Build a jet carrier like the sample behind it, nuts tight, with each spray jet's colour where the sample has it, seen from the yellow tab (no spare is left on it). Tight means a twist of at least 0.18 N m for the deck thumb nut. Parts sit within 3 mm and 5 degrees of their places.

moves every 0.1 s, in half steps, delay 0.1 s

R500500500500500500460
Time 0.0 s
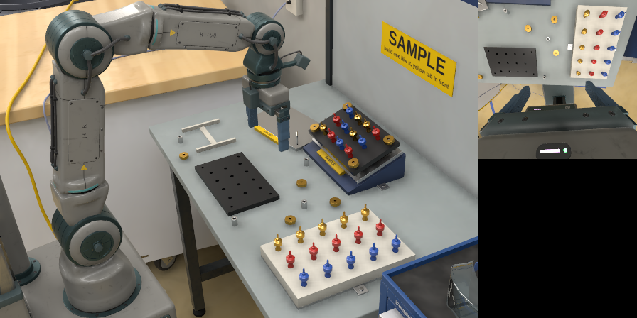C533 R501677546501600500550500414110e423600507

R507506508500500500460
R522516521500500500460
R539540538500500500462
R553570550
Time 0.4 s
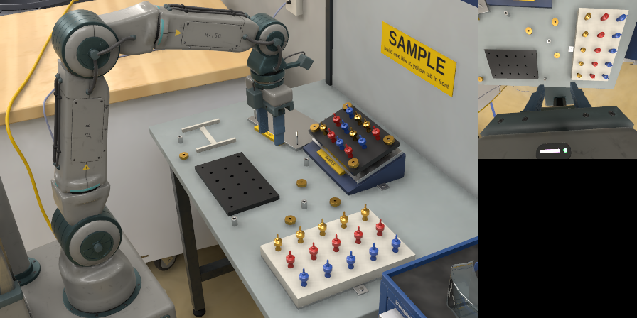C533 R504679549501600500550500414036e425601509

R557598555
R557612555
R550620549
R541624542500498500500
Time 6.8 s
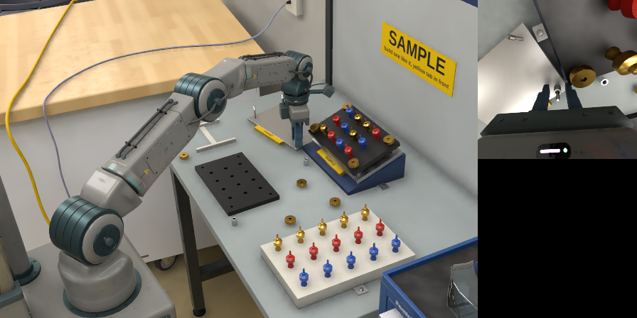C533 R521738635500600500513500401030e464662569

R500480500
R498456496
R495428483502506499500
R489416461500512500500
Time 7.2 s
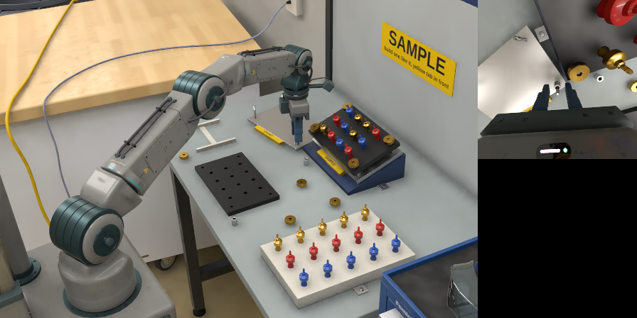C533 R521732634500600500512500401030e464660569

R483420431500516500500
R480440402500518500500
R485464383500518500500
R491482376498518501500
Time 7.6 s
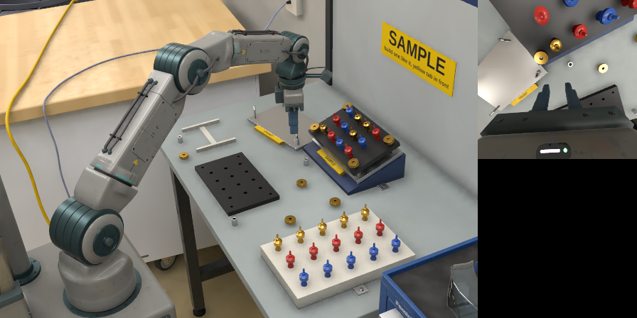C533 R517718618500600501500501400030e458639559

R499500375498518501500
R505510375498516501500
R514516376498516501500
R524522378500518500500
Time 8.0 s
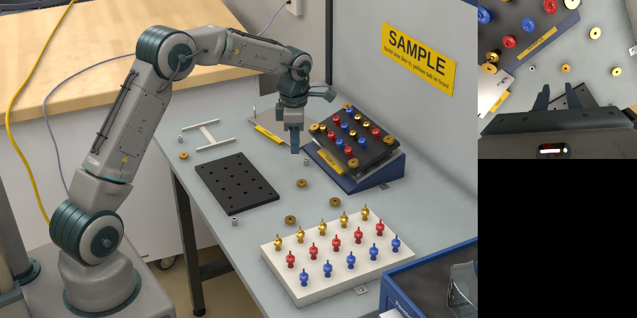C533 R518718592500600500488500401030e453624546

R533528383500518500500
R536532386500518500500
R542536395498516501500
R542536407500514500500
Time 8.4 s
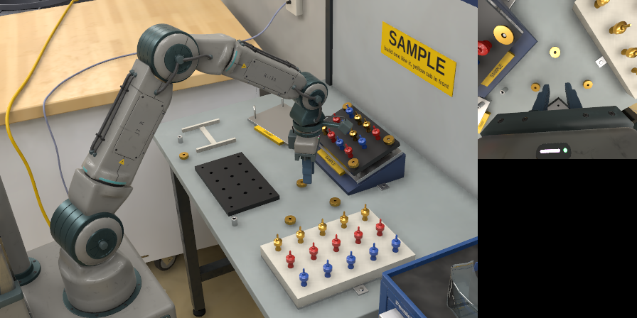C533 R525724568500600500475500403030e455620536

R536534434500510500500
R525526460500508500500
R512516482
hold
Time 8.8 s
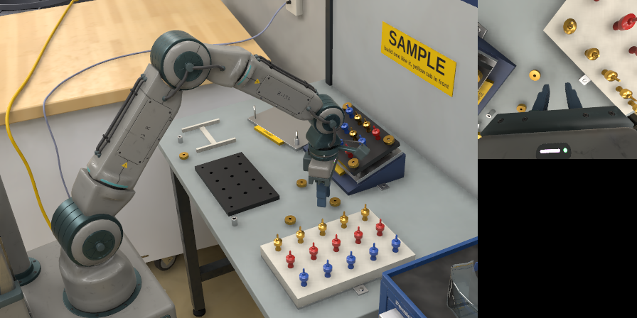C533 R531730556500600500469500405030e461622532

hold
hold
hold
B500500501
B497500507
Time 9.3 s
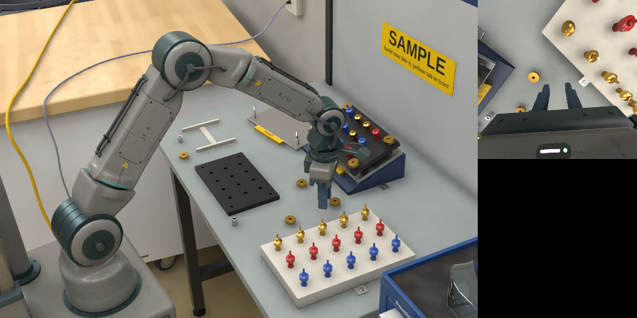C533 R531731555500600500469500405030e462622532

B493500519
R498498501 B488500535
R497498503 B483499549
B478499561
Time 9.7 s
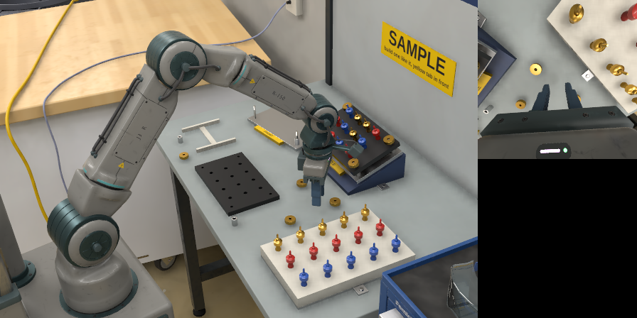C533 R526731560500600500473500404030e458622534

B475498569
B473498574
R498500501 B472498577
R498500501 B472498577
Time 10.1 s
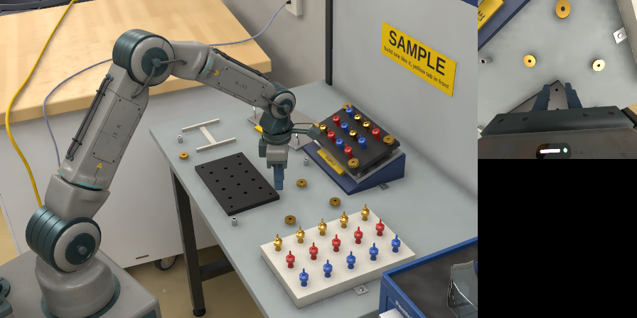C533 R502730579500600500492500400030e440622539

B473498576
B475498570
R502500499 B477498561
B481499551
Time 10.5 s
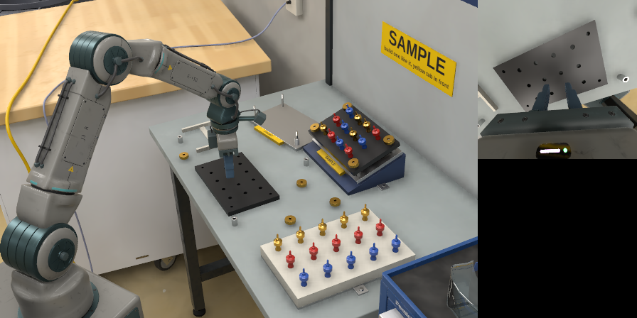C533 R471730593500600500514500401030e419622541

B486499539
B491499525
R504500498 B496500511
R504500498 B504500501
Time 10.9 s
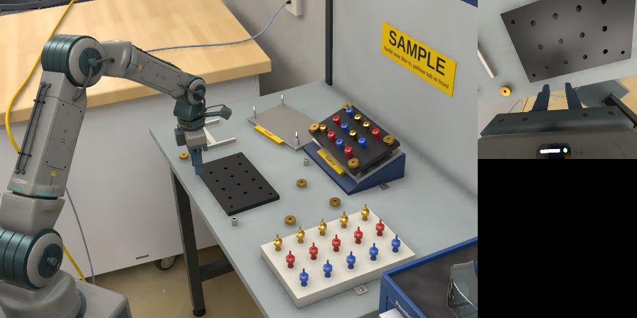C533 R453730598500600500526500403030e408622540

B516500498
B530500499
B542500500
B551500499
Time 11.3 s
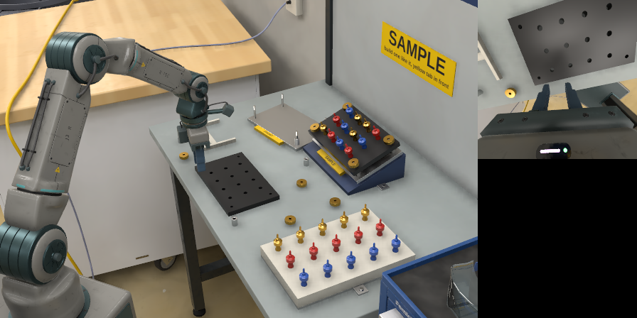C533 R456730602500600500525500403030e411622545

B559500498
B564500498
B567500497
B567500497
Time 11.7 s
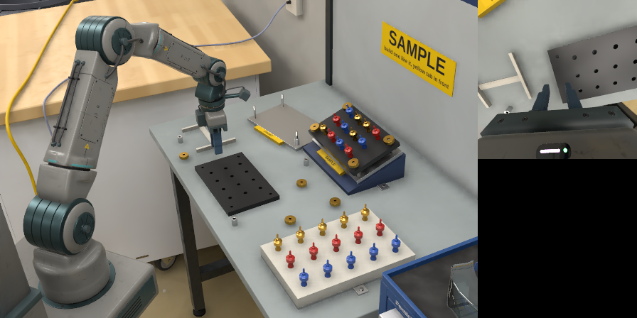C533 R468730623500600500525500403030e422622566

B565500496
B559500497
B552499497
B542500498
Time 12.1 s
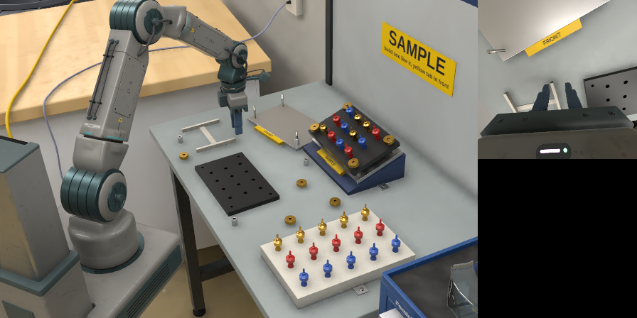C533 R481731647500600500524500403030e435622590

B531500499
B518500500
hold
hold
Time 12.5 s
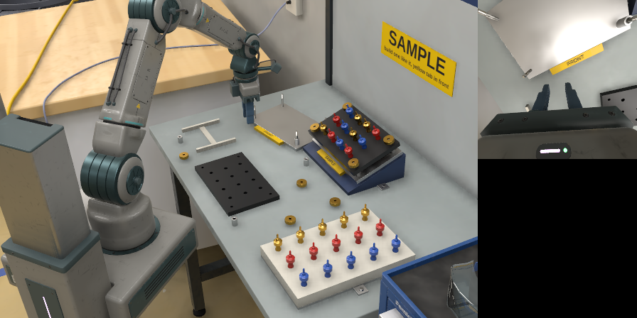C533 R488731659500600500524500403030e441622602

hold
hold
hold
hold
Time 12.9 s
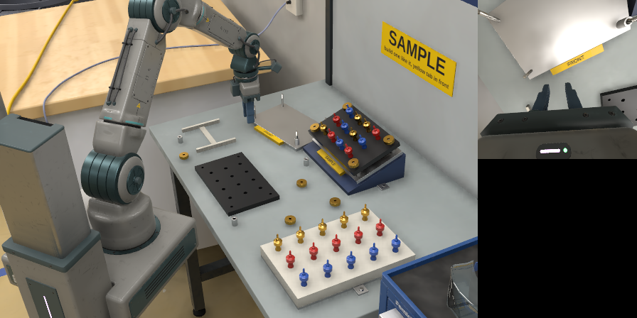C533 R488730659500600500524500403030e441622602

R480492497
R454486493
R416486489
R388494485
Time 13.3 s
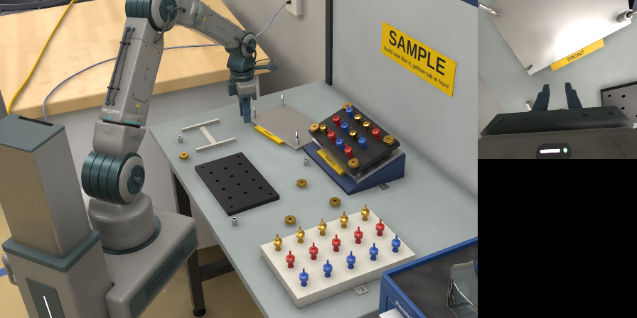C533 R484729658500600500524500403030e439620600

R370502482
R364506479
R368512482498498501500
R377518485
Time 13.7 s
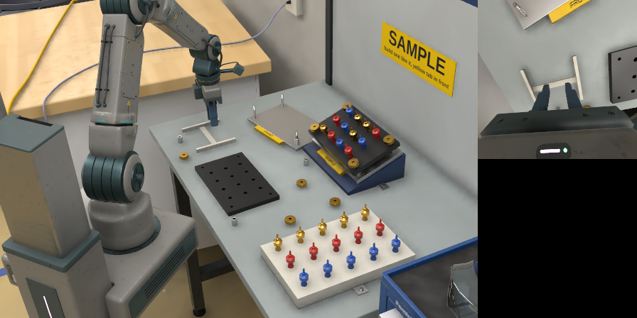C533 R458729654500600501524501403030e426613594

R409524487
R442524491
R474516495
hold
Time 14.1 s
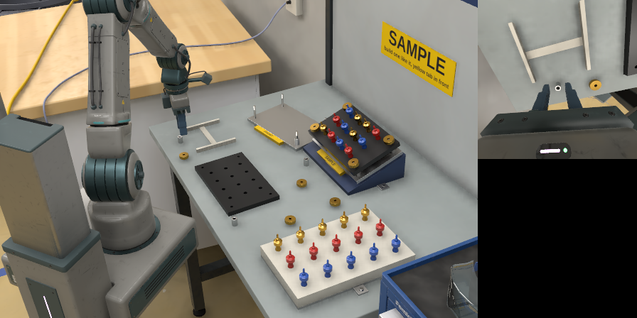C533 R439733651500600500525500403030e419611593

hold
hold
R499514498
R498526496
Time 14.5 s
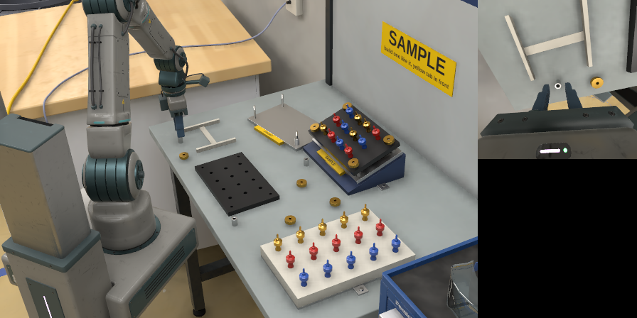C533 R438734651500600500525500403030e418612593

R499530498
R500526500
R500516500
R499506498
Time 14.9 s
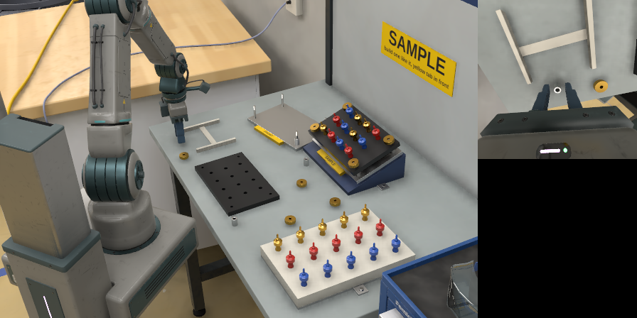C533 R437739651500600500525500403030e419614596

hold
R500500500500500500470
hold
hold
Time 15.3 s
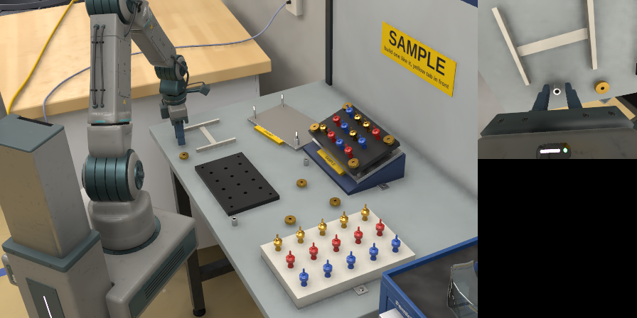C533 R437740650500600500525500403023e419614597

hold
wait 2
R503482501
R508462503
R533446512
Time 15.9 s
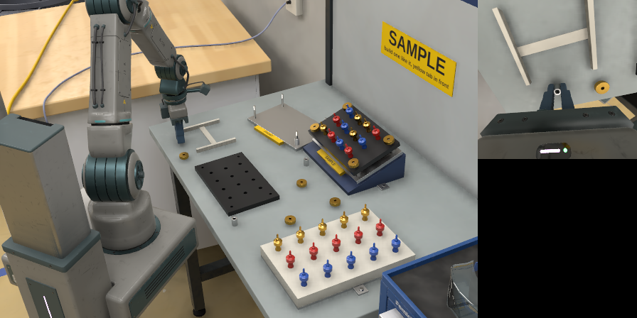C533 R438739651500600500525500403012e419614596

R562442525500498500500
R588446536
R601456541
R607468545
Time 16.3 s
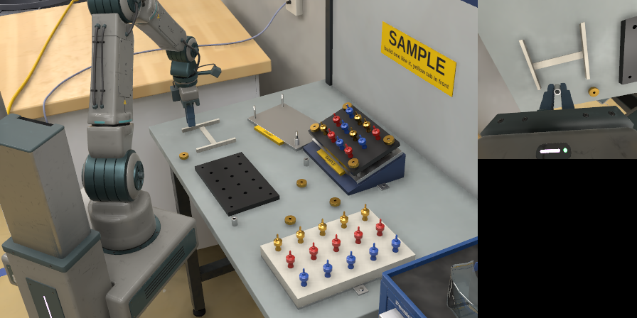C533 R449728655500600500525500403012e422612593

R608476547500498500500
R608480547
R607486545502498499500
R603492542
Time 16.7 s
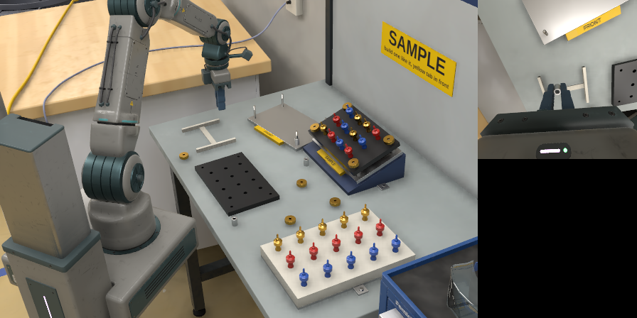C533 R471722665499600499526499403012e432618600

R594498540
R568504531
R542508520
R521506509
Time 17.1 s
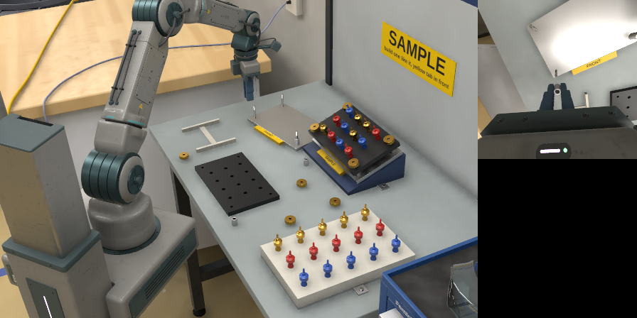C533 R490722673499600500527500404012e443628608

hold
R500500500500498500500
hold
hold
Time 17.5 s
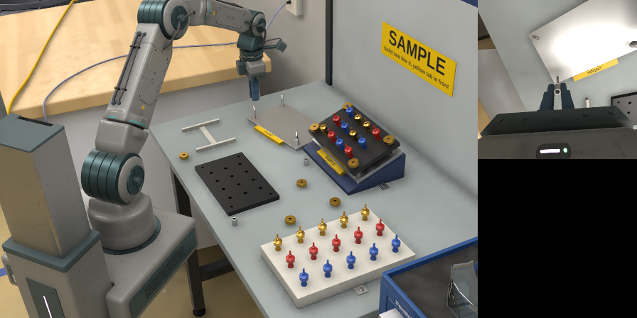C533 R492722674500600500527500404012e444630609

R497514499
R497528499
R497532499
R500530500
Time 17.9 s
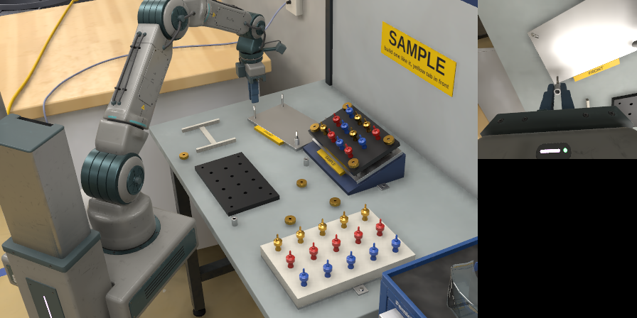C533 R492725674500600500527500404012e444630609

R502534499
R500546500
R500544500
R500536500
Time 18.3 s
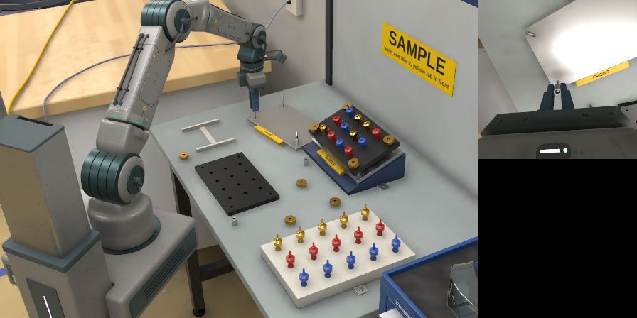C533 R492733674500600500527500404012e446633611

R500522500
hold
hold
R500500500500500500518
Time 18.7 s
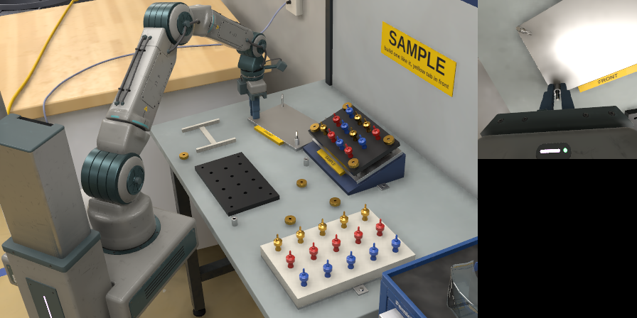C533 R492738674500600500527500404012e446635613

hold
hold
hold
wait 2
R500478500
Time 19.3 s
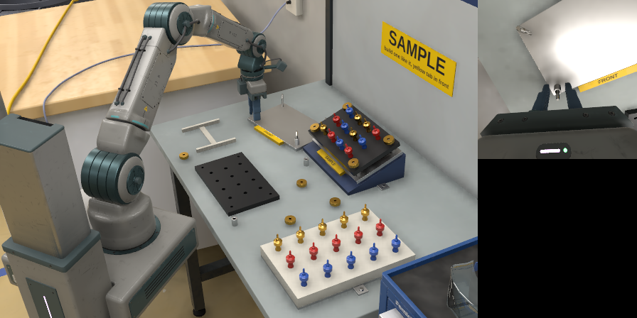C533 R492738674500600500527500404030e446635613

R503456497500500500503
R508428484501500497500
R518418465503498497500
R534428434503498497500
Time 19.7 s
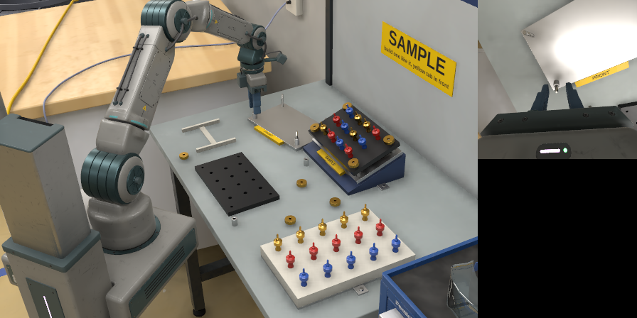C533 R493730673500600500527500404033e445631610

R549452409503498497500
R559478394502498495500
R561498389502496495500
R560514387502496495500
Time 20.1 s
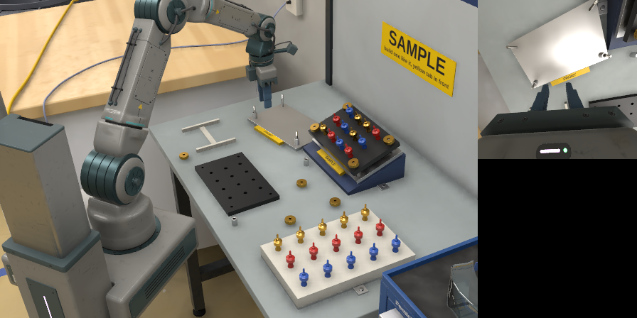C533 R500719659503600503529502404033e445621597

R559524390502498495500
R557530391500498494500
R557536395500498494500
R555542400500496494500
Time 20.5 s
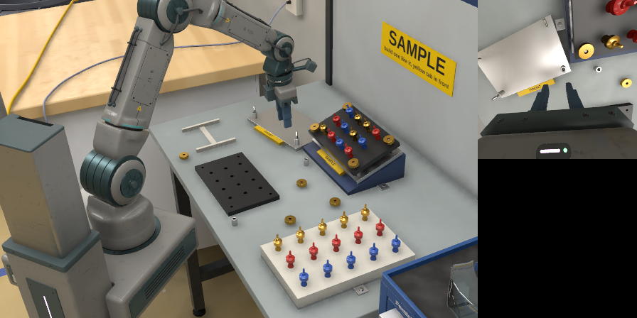C533 R514723633507600504531502405033e450617588

R549544409500498494500
R536540434
R520530459499498498500
R508516482499498498500
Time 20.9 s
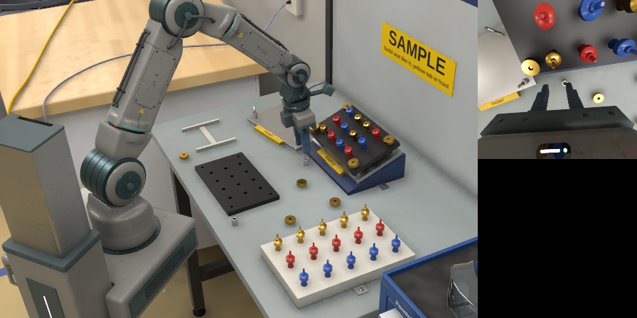C533 R525732615511599504533501406033e456617582

R502506495
hold
hold
R501514497
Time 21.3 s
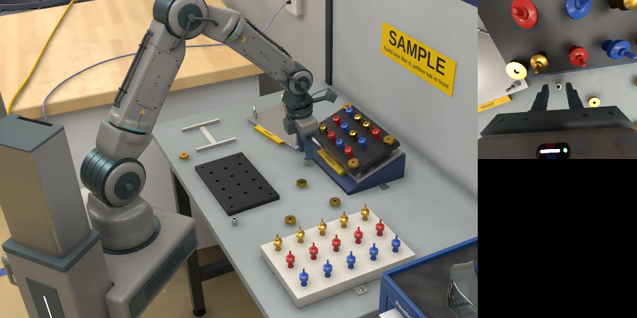C533 R525734613512599504534500406033e458618582

R500526496
R501534497
R500530500
R500518500
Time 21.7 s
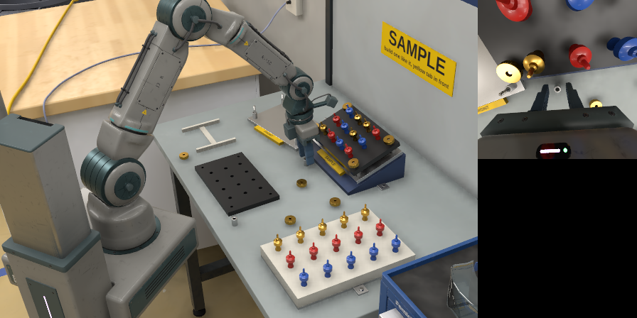C533 R526738612512599504534500406033e460620583

hold
hold
R500500500500500500467
hold
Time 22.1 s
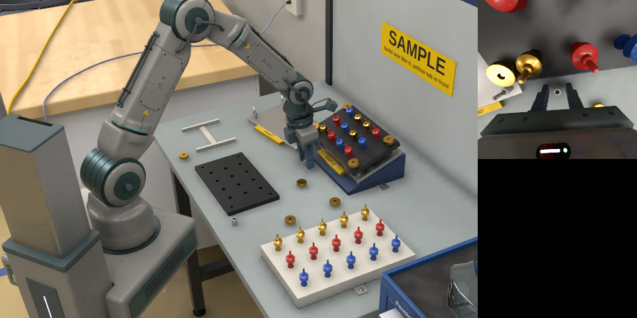C533 R526740612512599504534500406033e461621584

hold
hold
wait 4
R498478501
R497452503
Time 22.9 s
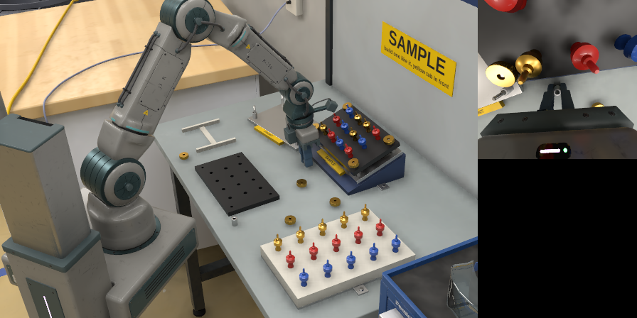C533 R526741612512599504534500406012e461621584

R492420518
R492402538500498500500
R492404570
R499424593500496500500
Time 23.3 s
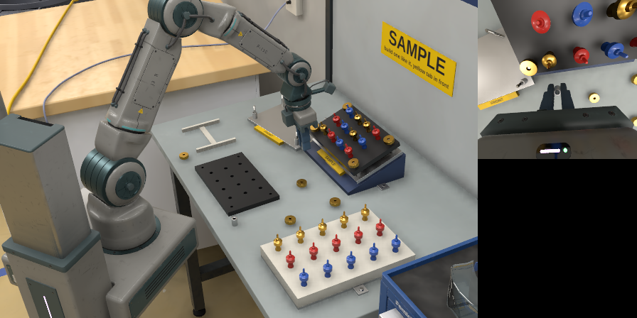C533 R525729615512599504534500406012e454616581

R522458612
R545486616500498500500
R567514602500498500500
R578528581
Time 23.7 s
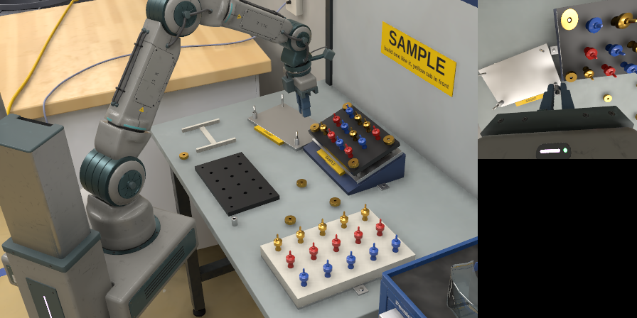C533 R528715638512599504536500407012e455621590

R570532549502498499500
R550526527502498499500
R525514509
hold
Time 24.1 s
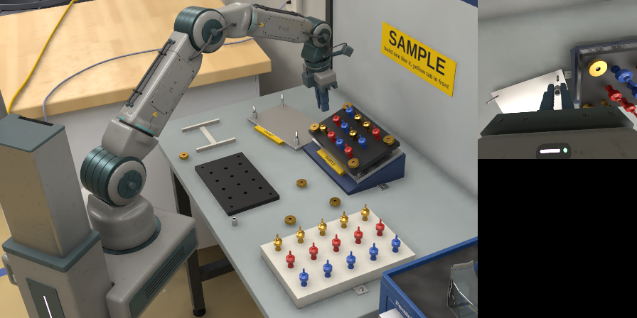C533 R542721650511599504537500407012e466635599

R502500499
hold
R501504502
R500516500
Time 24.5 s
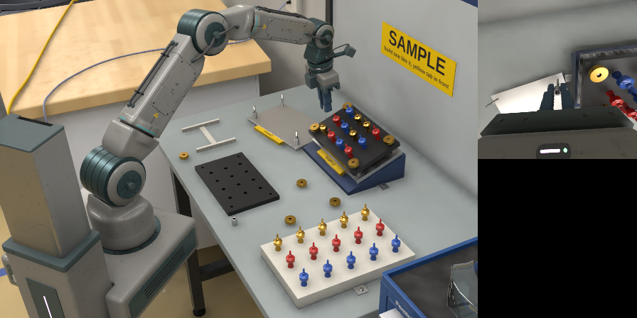C533 R543722650512599505537500407012e467636599

R502530499
R502536499
R500534500
R500536500
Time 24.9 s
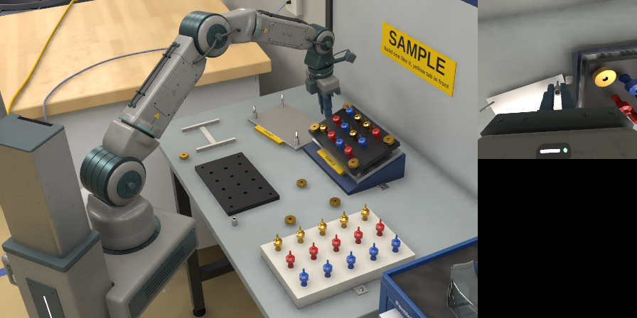C533 R543726650512599505537500407012e468638600

R500548500
R501550502
R501538502
R500522500
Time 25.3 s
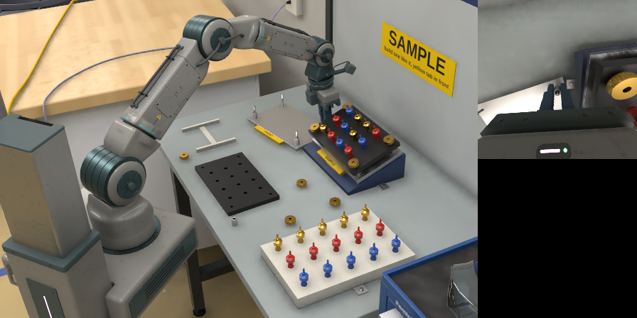C533 R543735650512599505537500407012e470641601

R500510500
hold
hold
R500500500500500500518
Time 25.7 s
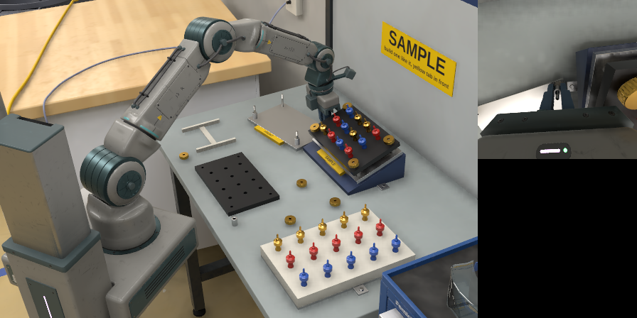C533 R543738650512599505537500407012e470642602

hold
hold
R500500500
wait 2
R500478500
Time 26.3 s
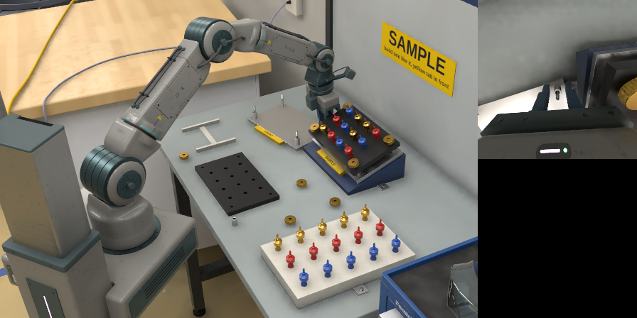C533 R543738650512599505537500407030e470642602

R495458498498500501503
R471446488497500503500
R440450475495500504500
R411460456494502507500
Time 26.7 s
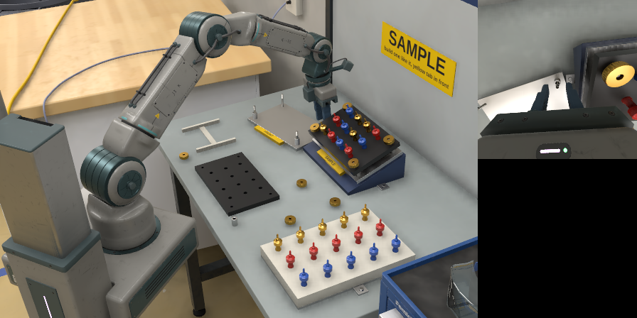C533 R541731649511599504537499407033e468638601

R392470440494502507500
R386482427493502509500
R387488418493502509500
R395494411493502509500
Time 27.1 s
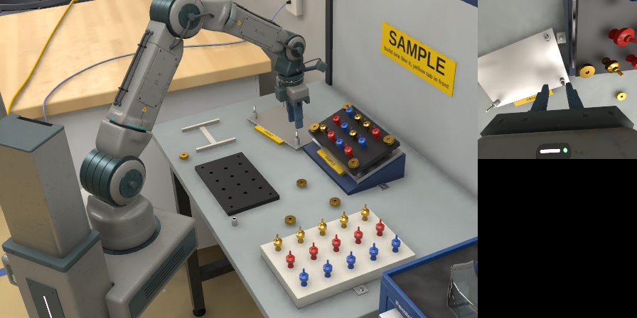C533 R520725638507600500536498407033e455622593

R401498404494502511500
R407500397494502511500
R415504392496502510500
R423506384496502510500
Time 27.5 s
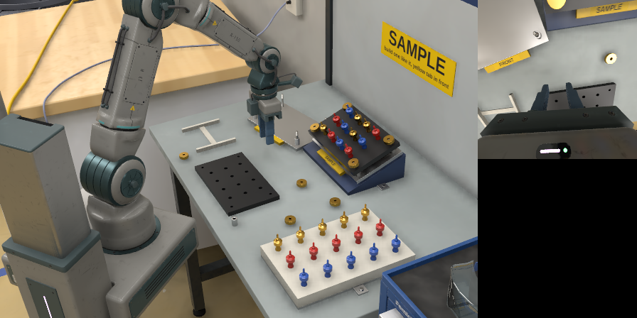C533 R497724616499600496535496406033e443611581

R432510379496502512500
R440512378496502512500
R447512375498502512500
R458514370498502512500
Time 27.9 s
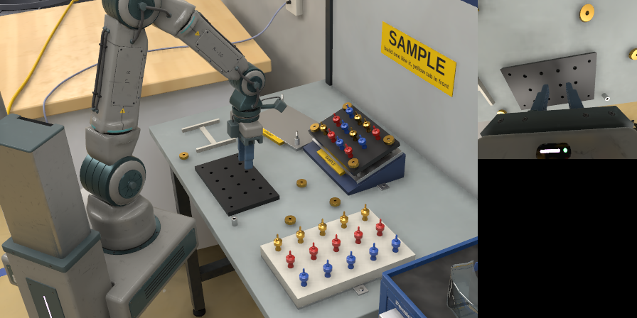C533 R484726591492599494534497406033e436604567

R466518369498502512500
R479522373497502510500
R487526382499502509500
R494526412499500507500
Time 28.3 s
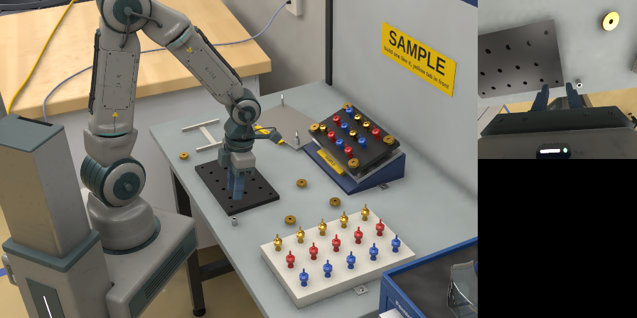C533 R478730564484599494533499406033e434602558

R499524444499500507500
R502514473499500503500
hold
hold
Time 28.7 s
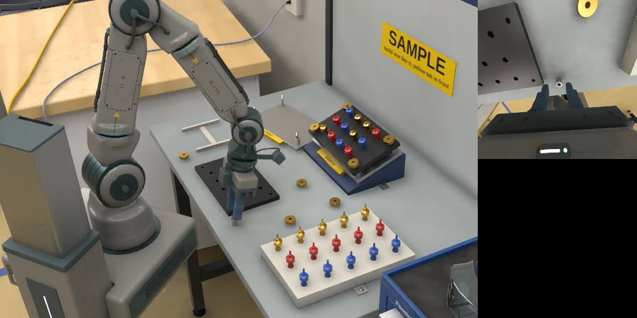C533 R477734554481598494533500405033e439603557

hold
hold
hold
R498514496
R500526494
